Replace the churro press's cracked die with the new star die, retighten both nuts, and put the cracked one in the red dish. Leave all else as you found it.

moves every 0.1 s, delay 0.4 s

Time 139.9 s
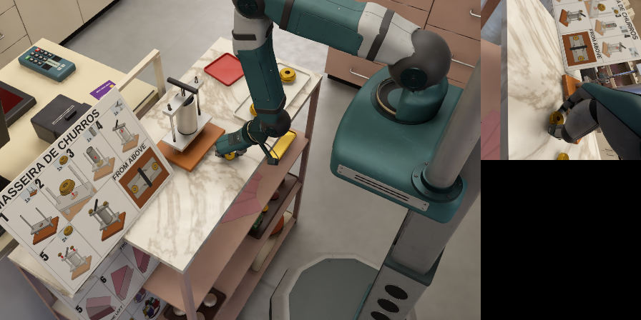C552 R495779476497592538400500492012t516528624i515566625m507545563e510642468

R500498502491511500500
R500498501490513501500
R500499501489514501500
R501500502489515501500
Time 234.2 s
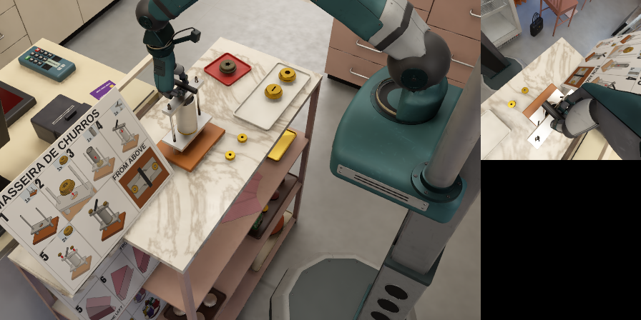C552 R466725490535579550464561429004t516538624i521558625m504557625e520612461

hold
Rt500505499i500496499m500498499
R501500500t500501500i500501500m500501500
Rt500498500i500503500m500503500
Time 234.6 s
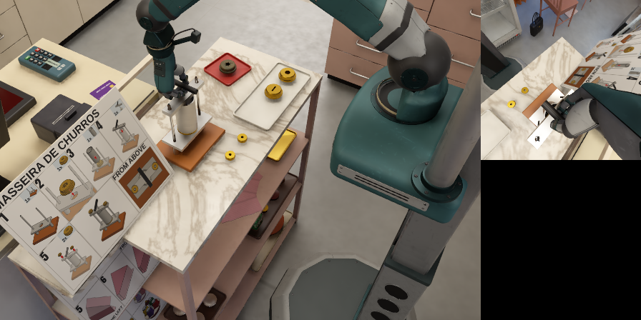C552 R466725490535579550464561429004t516537624i521557625m504556624e520612462

R501500500t500496500i500505500m500505500
Rt500489499i500511500m500512500
Rt500486500i499516500m500518501
Ri499516500m501518501
Ri499506500
Rt499498500i500499500m501504500
Rt499498500i500497500
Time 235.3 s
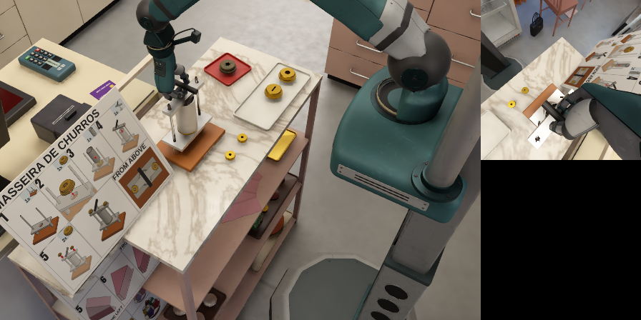C552 R466725490535579550464561429014t516533624i522563625m503560624e520612462

R499498497m501501500
R498495495t500497500i500502500m501503501
R497492494
R496490493t500495500i500505500m500505501
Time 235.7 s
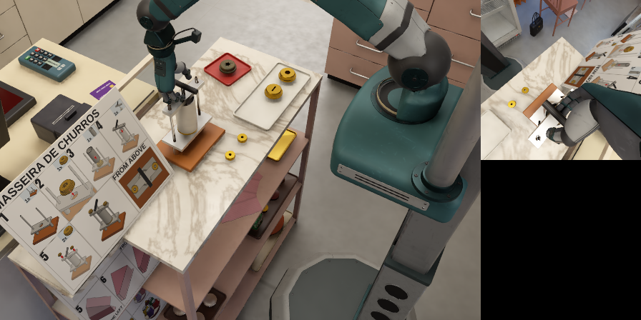C552 R466725491535579550464561429038t516522624i521575625m504576625e520612462

R494487492m500503500
R494483491t500493500i500506500m499504499
R498479490
R501478489m499502500
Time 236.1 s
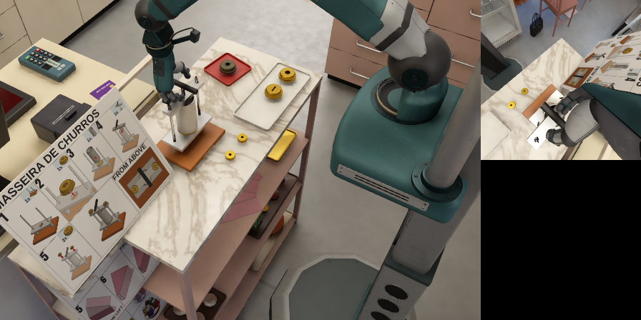C552 R465724489535579550464561429042t515519624i521575625m505577625e520611461

R502485493
R501494497
hold
hold
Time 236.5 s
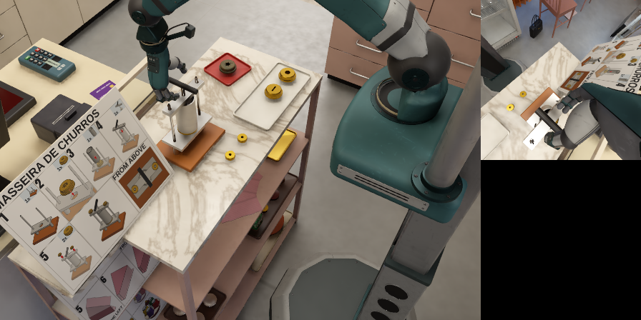C552 R463717485535579550464561429053t515513624i521581625m504582625e522608458

hold
hold
Rt500499501i500502501m500499500
Rt500494501i499508501m500490497
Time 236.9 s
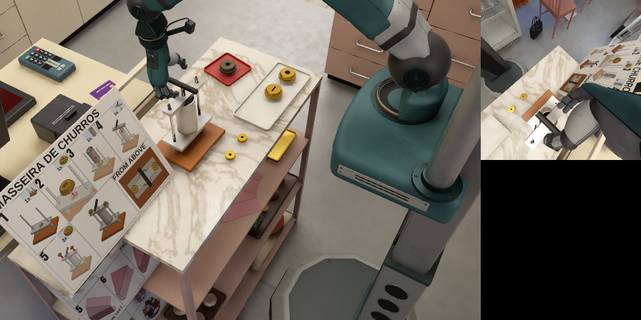C552 R464713483535579550464561429055t515512624i521582625m504583625e523606457

Rt500486501i497516501m501470480
Rt500480499i495519499m502464461
Rt500482498i495515497m502473458
hold
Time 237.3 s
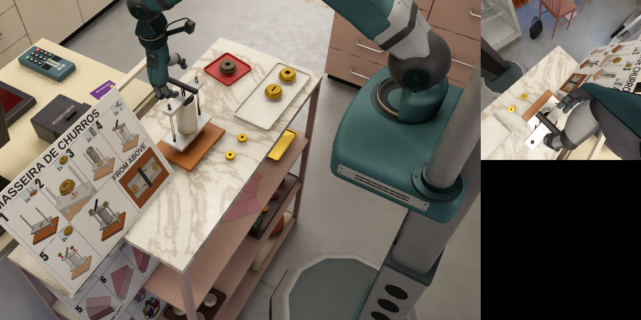C552 R464713483535579550464561429056t515511624i521582625m504583625e523606457

hold
Ri500502500m500499494
Rm500500495
R501500500t500501501i500499501
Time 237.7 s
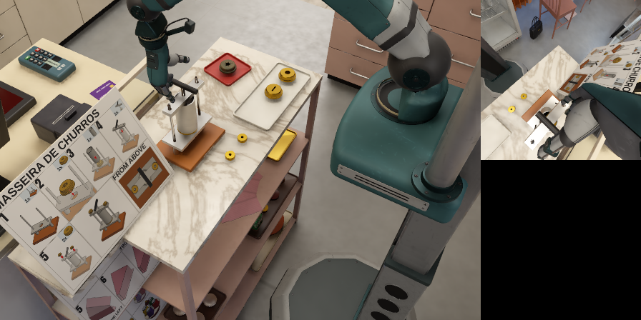C552 R464713483535579550464561429066t515492624i516602625m505546590e523606457

R503499500500502501500
R507497499501505502500t501503501i500496501
R509496498501507503500
R510496497502508504500t500503501i500498500
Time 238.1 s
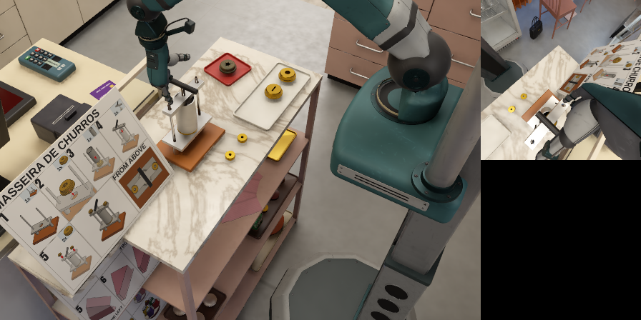C552 R464713483535579550464561429071t515488623i515606623m506543576e523606457

R511496497502509504500t500505501i500498500
R511496497501509504500t500505500i500500499
R512497498501510505500t500503501
R512497498501511505500t500506501i500499500m500500498
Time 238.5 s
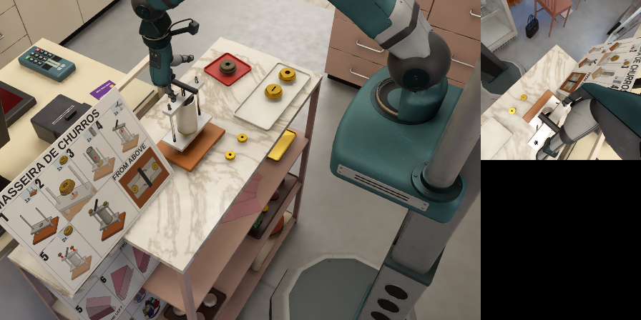C552 R466712483536579549459561432066t515491624i515600626m506543574e525603456

R512497499501511505500t500503499i500503498m500501500
R513498499501512505500t500501499i500504498m500500501
R513499500501512506500t500500499i500506498
R513499500501513506500t500503500i500499498
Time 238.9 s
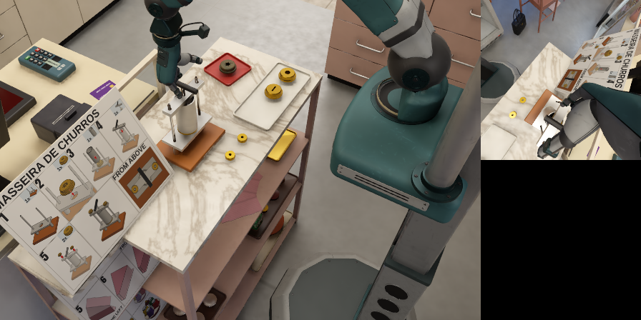C552 R471711482537581546446559440058t515496625i515594627m506543574e530598455

R513498500501513507500t500503500i500506498
R513499501501514507500t500507501i500501500m500500497
R514501502500515507500t500504500i500500499m500501500
R514503502500516507500i500491499
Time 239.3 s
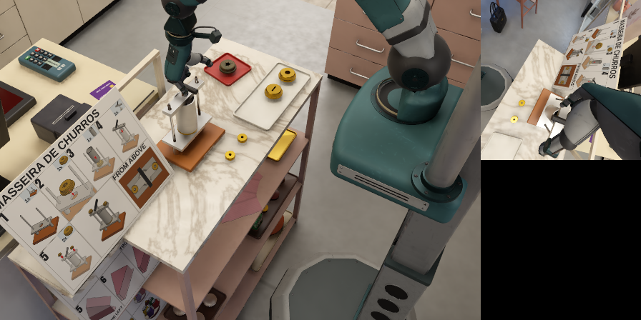C552 R476710481538583541433555451054t515498624i516592627m506543574e536593454

R514505503500516508500t500502500i500493499m500500501
R514506504500516509500t500502500i500502500
R515508504499517509500t500510500i500497501m500499498
R515509505499518509500t500502500i500497500m500500501
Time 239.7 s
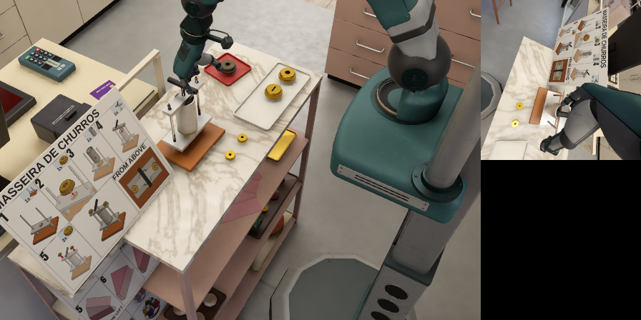C552 R481710481537586534419548466050t516504625i515595627m506543573e542588454

R515511506499518509500t500502499i500494499m500500501
R515513506499517510500t500500499i500501499m500500501
R515514506499517510500i500499500
R514515506498516509500t500502500i500497500
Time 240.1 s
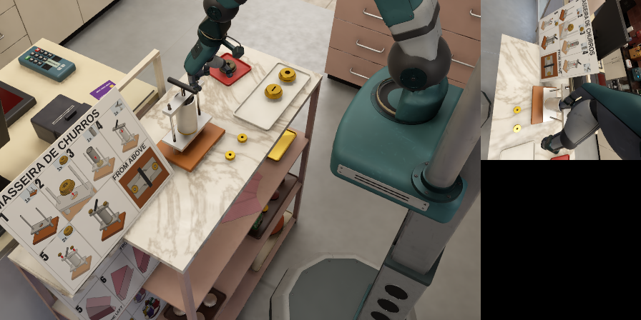C552 R487713482534591525408538487044t516508625i515590626m506544574e546586454

R513516507498516509500t500506500i500491500m500500498
R512518508498515509500t500502501i500496500m501500500
R511519509498514508500t500504500i500498500
R510519509498513507500t500508499i500494499m500500498
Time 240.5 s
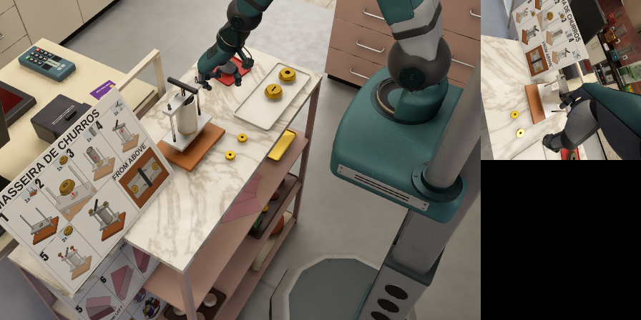C552 R492718484526595516404525510039t516511624i515586626m506543574e548585456

R510520508498512507500t499500500i500499500m499500500
R510522508499512507500t500499500i500499500
R509526509499511506500i500502500m500500502
R510531510499511506500i499500500
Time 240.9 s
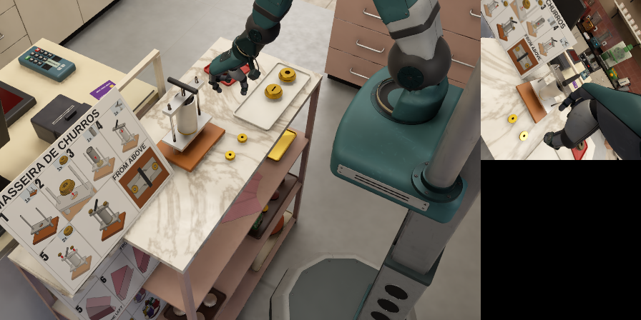C552 R497725486517598508406514530033t516514625i515580626m507543574e546588460

R509534509499510506500
R508536507499509505500t500501500i500499500
R506535505499507504500
R504534504499506503500
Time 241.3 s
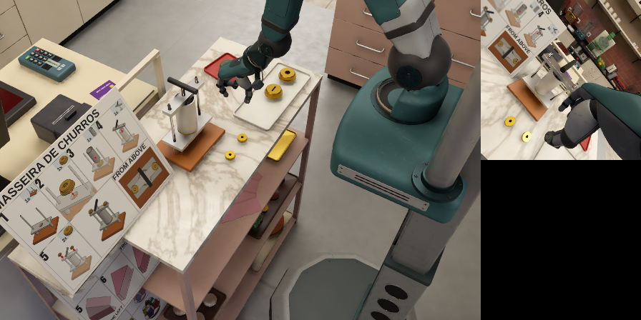C552 R500734489508600503411506546030t515515624i515578625m506543574e540594467

R503532503
R502530502500502501500
R501527500
R501526500
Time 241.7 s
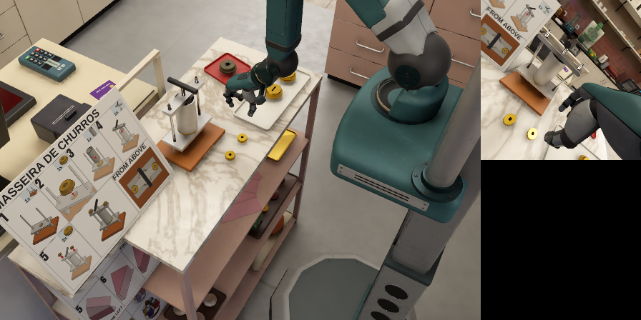C552 R503749492501600501417501556030t515516624i515578625m506543574e531608476

R501524500
R501522500
R500519500
R500517500
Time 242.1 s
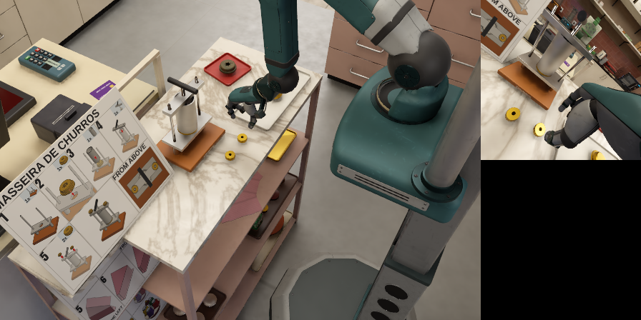C552 R503761493500600500419500559029t515516624i515577625m506543574e526620481

R500510500
R500504500
hold
hold
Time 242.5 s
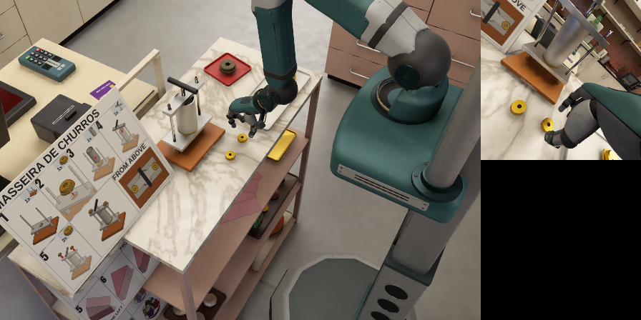C552 R504771493500600500419500559029t515516624i515577625m506543574e523630484

R500504500t500503500i500497500
R500509500t500507499i500493499m500500497
R500512500t500502500i500498500m500500499
R501511500t500506499i500495499m500500498
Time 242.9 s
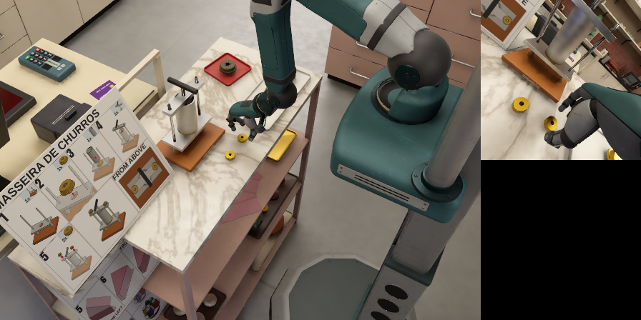C552 R504773493499600500419500559029t515516624i515577625m506543574e522633484

R501509500t500499501i500502501m500500502
R501507500
R500504500
Rt500499500
